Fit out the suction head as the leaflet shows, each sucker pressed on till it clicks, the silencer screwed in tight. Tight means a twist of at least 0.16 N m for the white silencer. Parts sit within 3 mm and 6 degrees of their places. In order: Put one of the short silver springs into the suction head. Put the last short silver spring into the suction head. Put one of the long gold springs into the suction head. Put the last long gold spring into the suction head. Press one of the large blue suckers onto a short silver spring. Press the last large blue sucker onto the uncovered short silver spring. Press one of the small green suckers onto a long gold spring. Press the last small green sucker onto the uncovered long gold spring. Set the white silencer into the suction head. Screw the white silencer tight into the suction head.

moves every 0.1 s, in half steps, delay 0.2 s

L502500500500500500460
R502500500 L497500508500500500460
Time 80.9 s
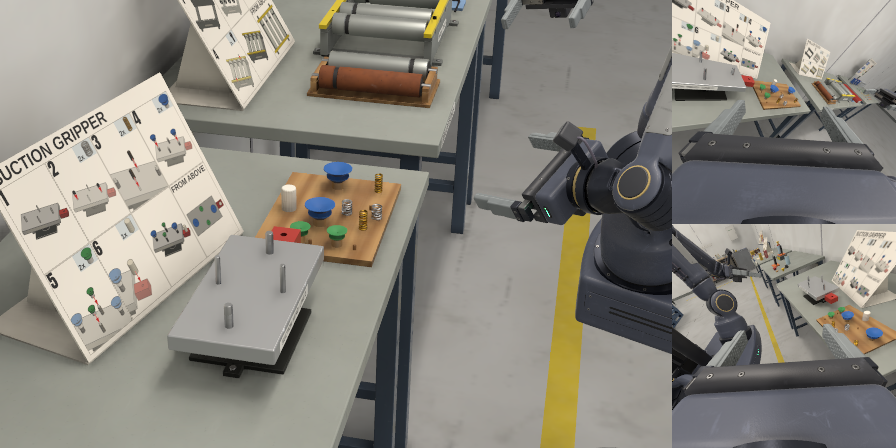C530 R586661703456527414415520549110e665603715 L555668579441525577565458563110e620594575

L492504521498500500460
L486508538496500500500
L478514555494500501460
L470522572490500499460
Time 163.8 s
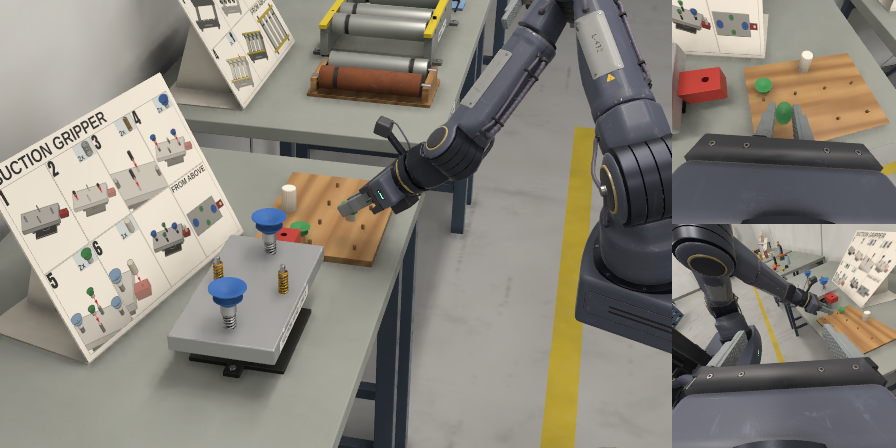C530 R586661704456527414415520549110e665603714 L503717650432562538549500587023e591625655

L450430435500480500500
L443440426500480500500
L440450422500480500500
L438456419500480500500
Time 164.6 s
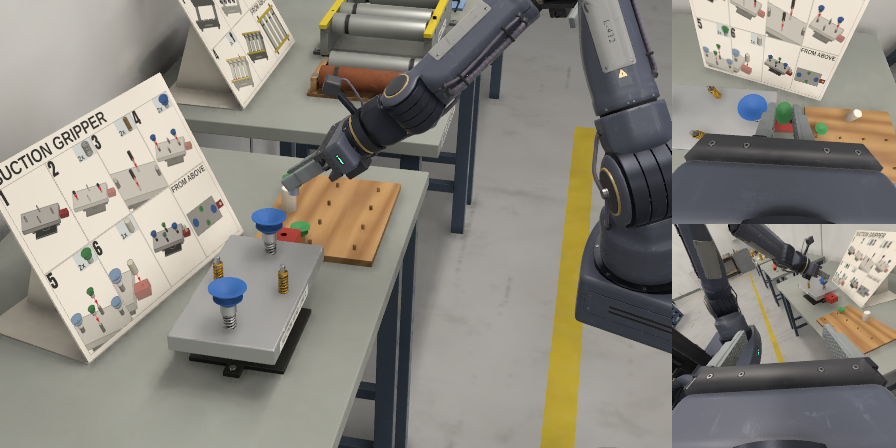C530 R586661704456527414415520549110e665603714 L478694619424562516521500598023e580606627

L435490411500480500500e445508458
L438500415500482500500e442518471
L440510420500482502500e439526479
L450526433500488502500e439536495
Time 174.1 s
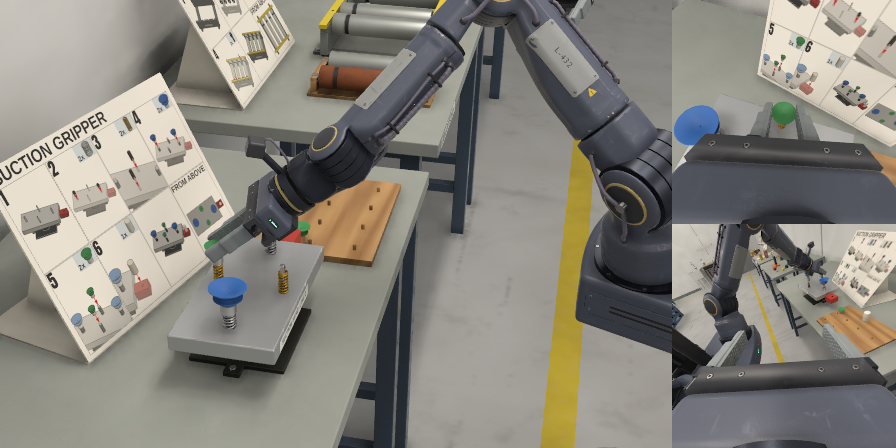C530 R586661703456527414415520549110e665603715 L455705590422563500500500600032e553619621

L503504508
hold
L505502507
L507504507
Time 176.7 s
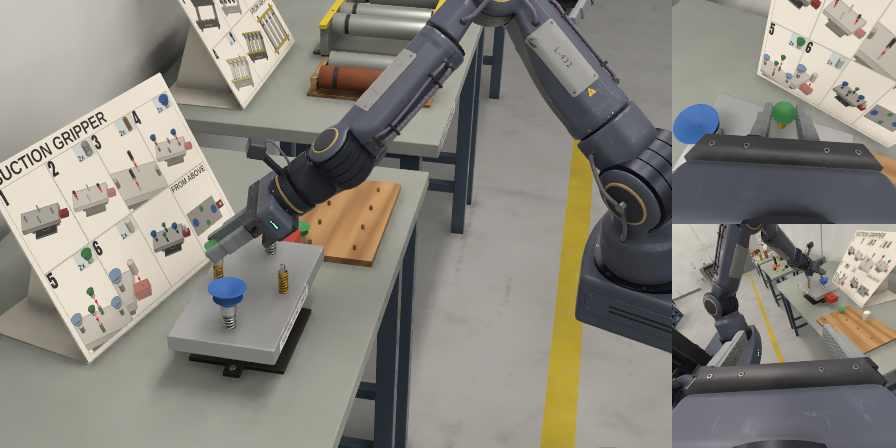C530 R586661704456527414415520549110e665603714 L455705590422562501499498600032e553619620

L499504488500498500500
L501504492
L501502494
L504498498498500498500
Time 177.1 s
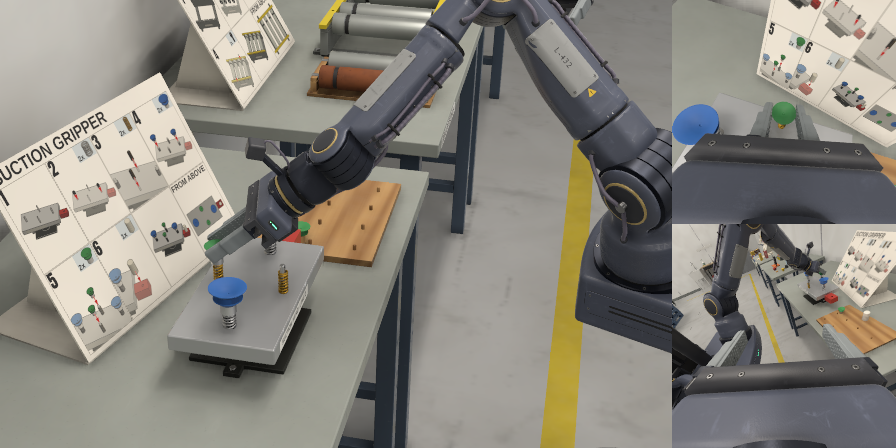C530 R586661704456527414415520549110e665603714 L455705590422562501499497600032e553619620

L504496498500502498500
L504500500
L504502500
L504504500
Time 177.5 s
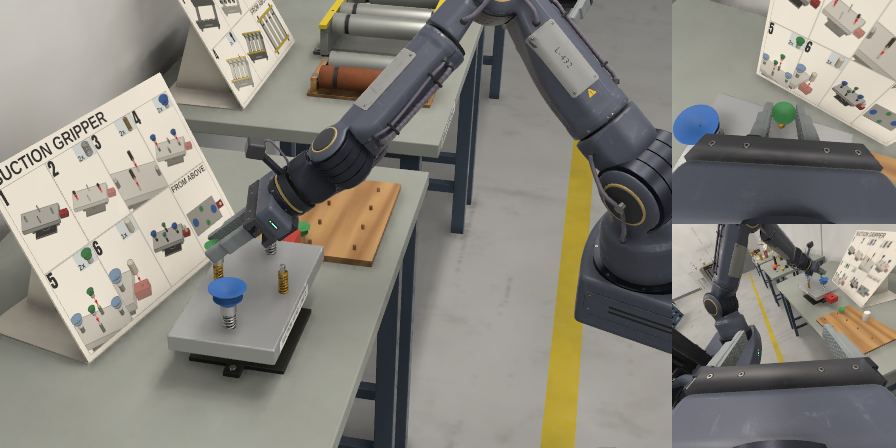C530 R585661703456527414415520549110e665603714 L455705590422563502500498600032e553618619

L504504500500502500500
hold
L502504500
hold
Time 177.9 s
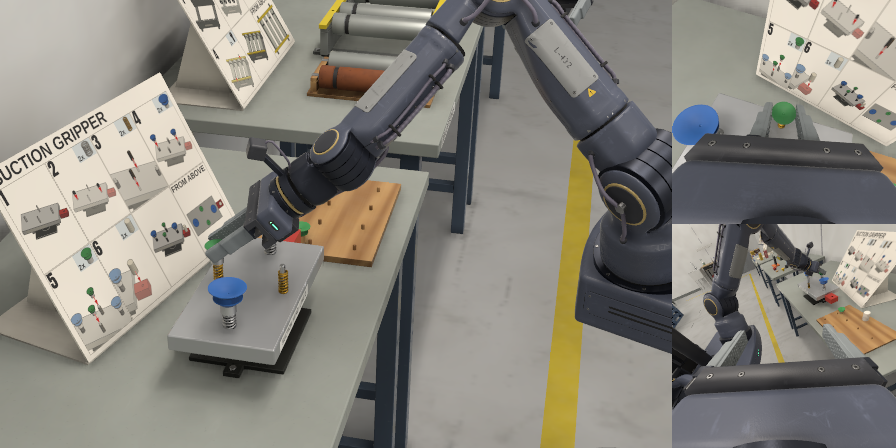C530 R585661703456527414415520549110e665603714 L455705590421562502501498600032e553619620

L502506500500500498500
L500504500
L498504500
L496504500
L496504502
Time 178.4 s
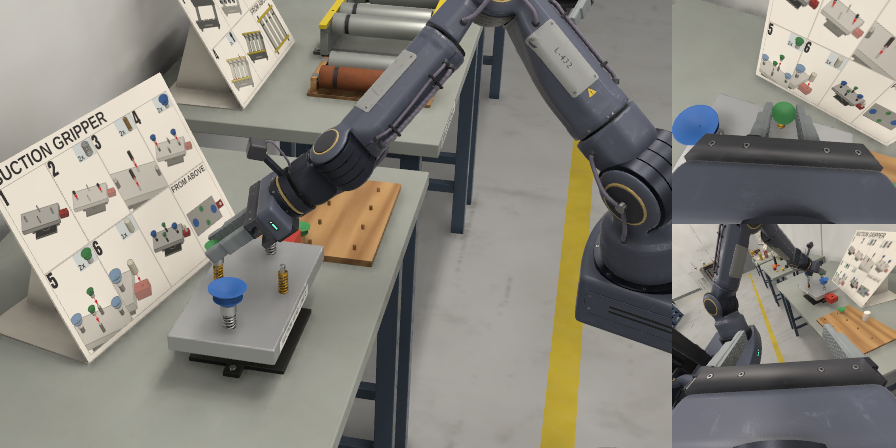C530 R586661704456527414415520549110e665603714 L455705590422562502501498600032e553619620

hold
L495504505
L493504507
L491502507
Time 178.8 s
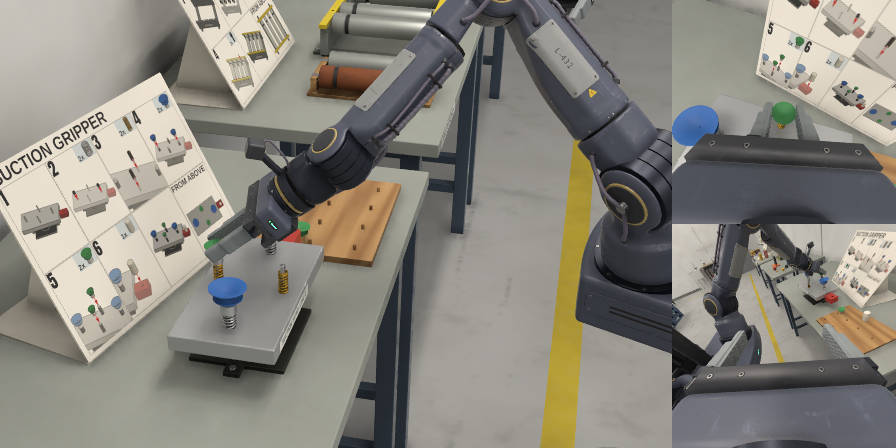C530 R586661704456527414415520549110e665603715 L455705590422563501501498600032e553619619

hold
L495502507
L499502506502500502500
L500502504
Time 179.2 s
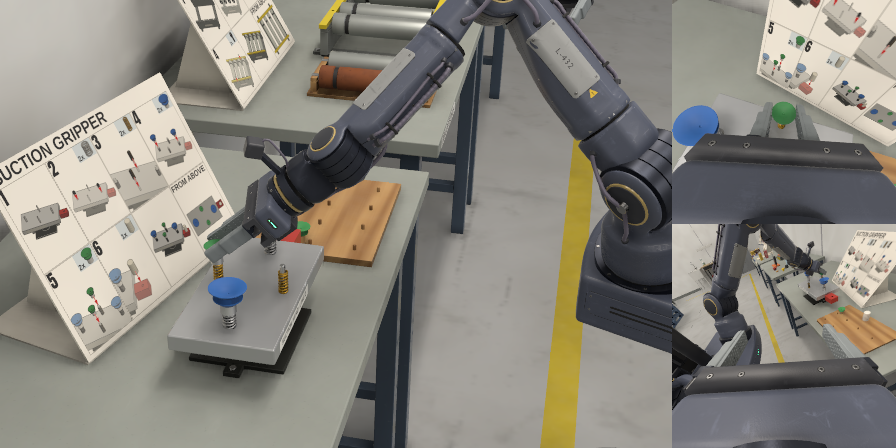C530 R586661703456527414415520549110e665603715 L455705590423563501500499600032e553618619

L504502504502500500500
L504504502
L504504502500500500500
L504504500
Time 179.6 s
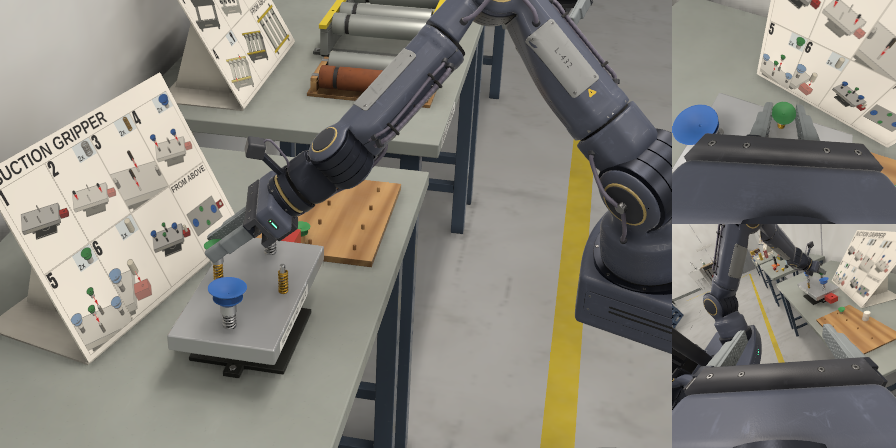C530 R585661704456527414415520549110e665603715 L455705590422562500499498600032e553618620

L504502500502498498500
L504504498
L504504500
L504504504
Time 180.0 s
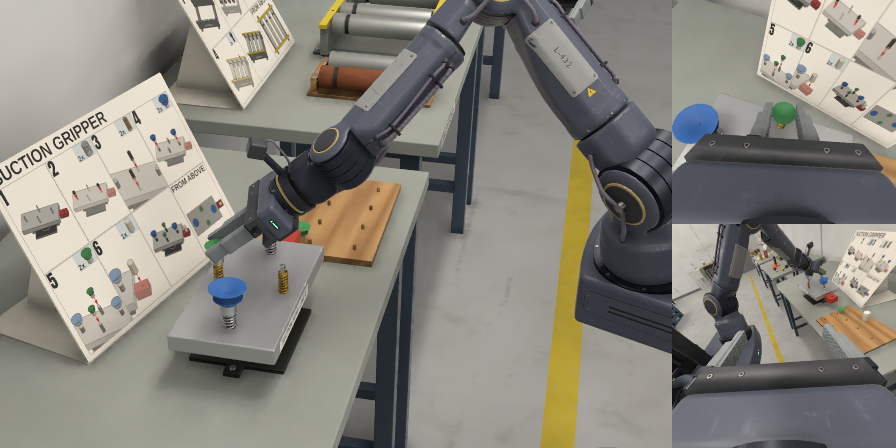C530 R585661704456527414415520549110e665603714 L455705590422562500498498600032e553618620

hold
L505504505
L505504507
L507504509
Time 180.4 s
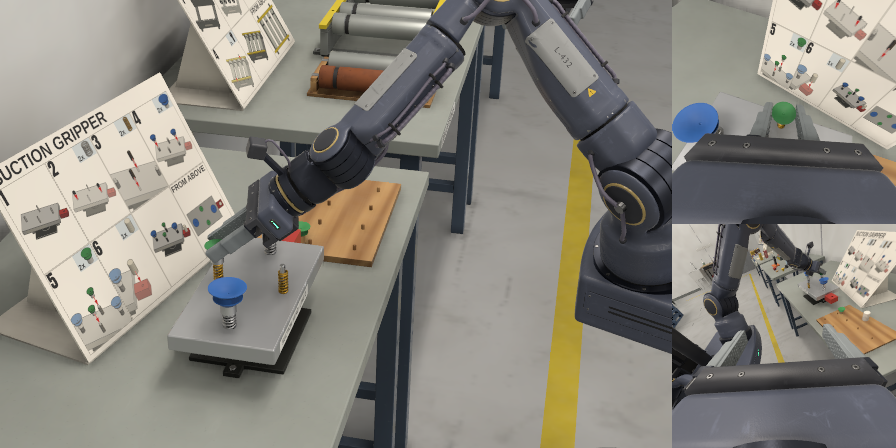C530 R585661703456527414415520549110e665603714 L455705590422562500498498600032e553619621

L507504511
L508504513
L510504513
L507504511502502498500
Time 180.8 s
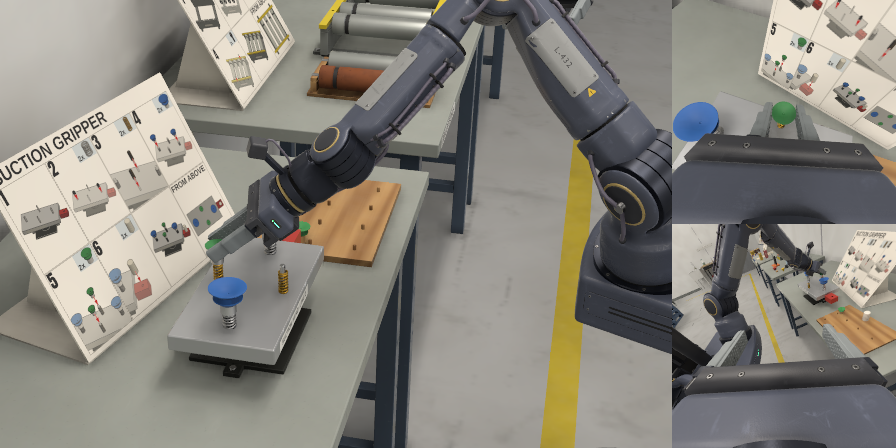C530 R585661703456527414415520549110e665603714 L455705590422562499497499600032e554619621

L505504507502500498500
L503504506
L500504504502498498500
L500504502
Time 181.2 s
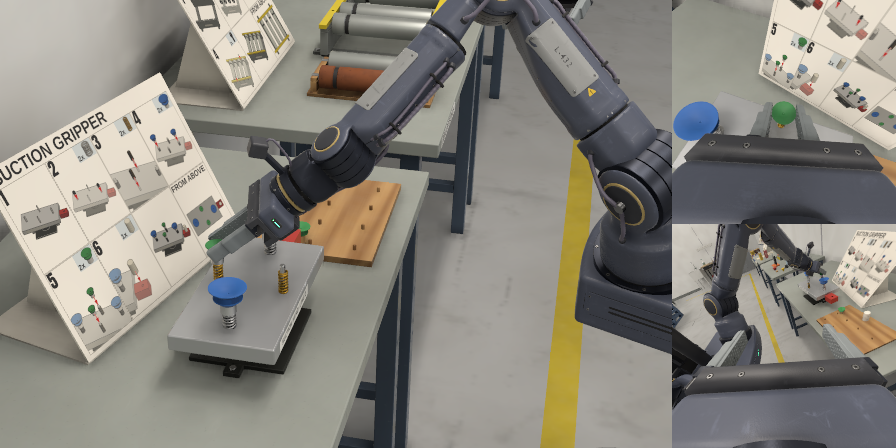C530 R585661703456527414415520549110e665603714 L455705590422562498496499600032e554619621

L500504500502498500500
L500502498
hold
hold
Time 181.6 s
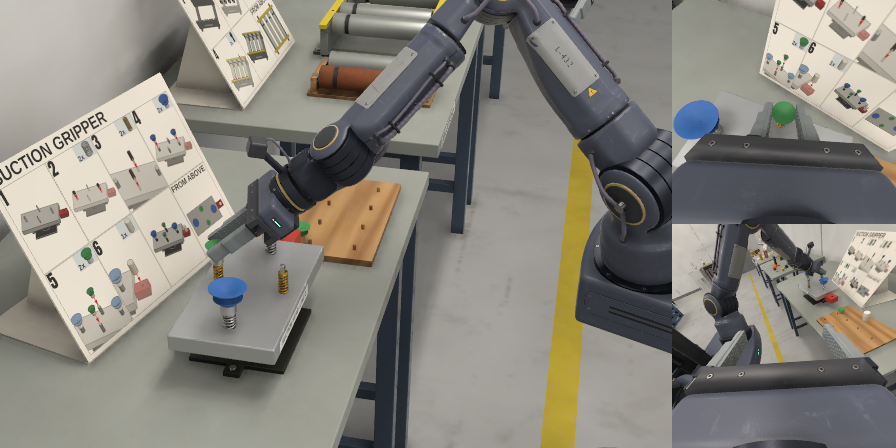C530 R586661704456527414415520549110e665603715 L455705590422562497495498600032e554619621

hold
L502504498
L504504500
L506502499
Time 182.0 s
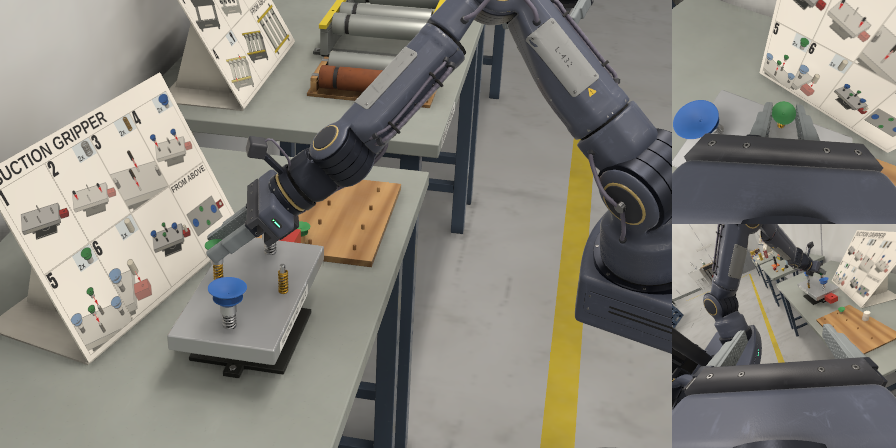C530 R586661704456527414415520549110e665603714 L455705590422562497495498600032e554619621

hold
L508504499
L510504499
hold
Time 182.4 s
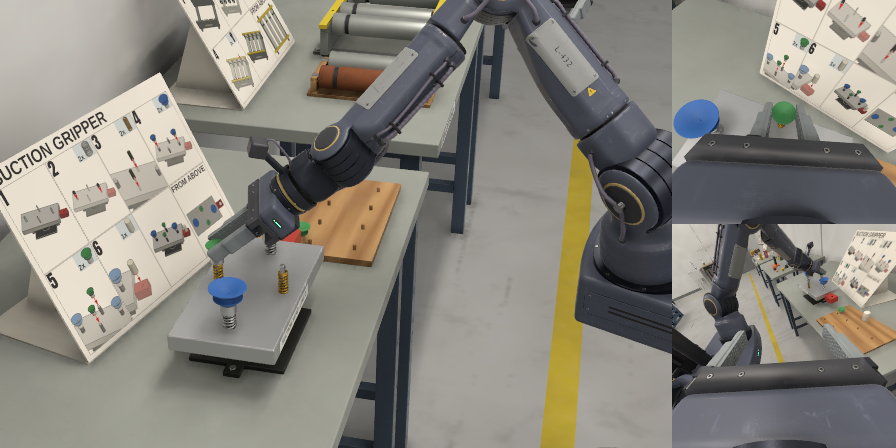C530 R585661703456527414415520549110e665603714 L455705590422562497495498600032e554619622

L514504498
L514504496
L512504497500498496500
L508504497
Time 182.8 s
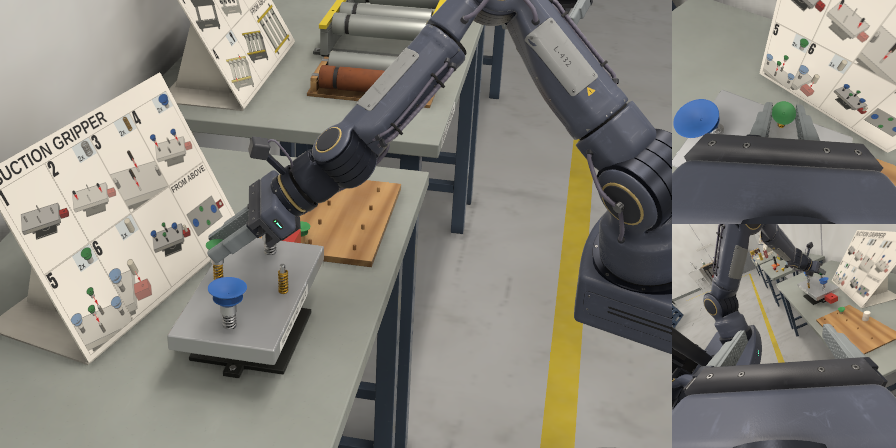C530 R585661703456527414415520549110e665603714 L456705590421561497495498600032e554619622

L504506498
L502506498
L500504498500502498500
L498504498
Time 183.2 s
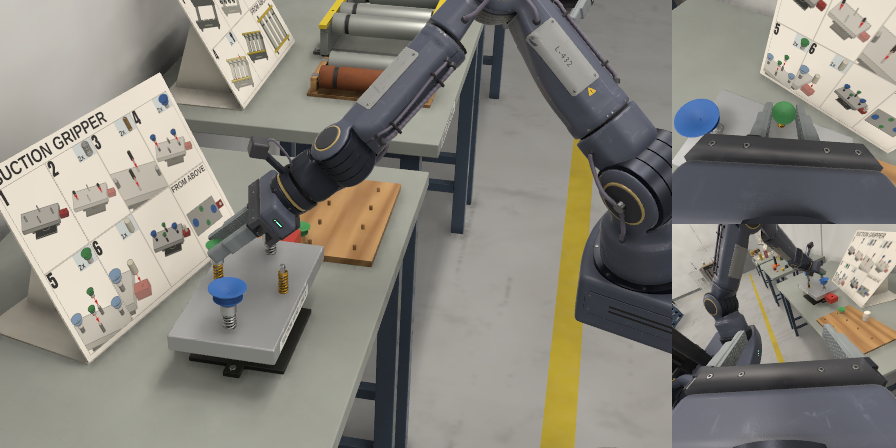C530 R586661703456527414415520549110e665603714 L455705590422562497494498600032e554619621

hold
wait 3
L502504498
L502502496
L501502494
